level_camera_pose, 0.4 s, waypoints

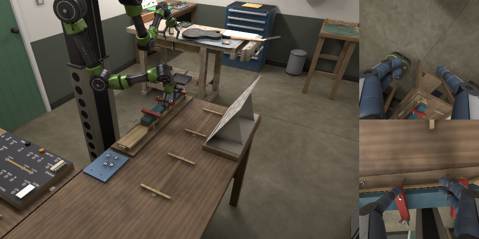R -42 801 1319, 0 100 0, -48 0 -88, 76, tips 0 -46 145, 12 48 147, -12 48 147. L -56 640 2074, 0 100 0, 100 0 2, 71, tips 0 45 145, 12 -43 146, -12 -44 146. Base. Camera 1787, 1 57 82, 100 -2 0
R490700580500600500452500412076t500500500i500500500m500500500 L486660768500600500600500502071t500500500i500500500m500500500 B500500500

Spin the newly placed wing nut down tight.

R489701580500600499452499412081t500496501i500499499 L486660768500600501600500502071t500501499
